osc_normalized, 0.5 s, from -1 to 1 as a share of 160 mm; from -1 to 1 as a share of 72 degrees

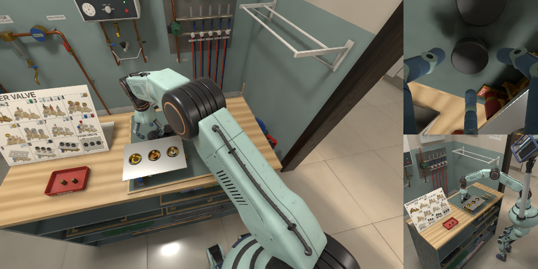R 586 266 69, -1 0 -100, -100 10 1, 73, tips 0 -44 147, 38 23 147, -39 22 147. Base. Head -17 52. Camera 44 188 669, 59 -18 -78, -30 -96 0

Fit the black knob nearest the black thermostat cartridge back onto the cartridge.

[0.005, -0.002, -0.257, 0.000, 0.000, 0.000, -0.04, 0.000, 0.000, 0.000, 0.000, 0.000, 0.000, 0.000, 0.000, 0.000, 0.000, 0.000, 0.000, 0.000, 0.000]
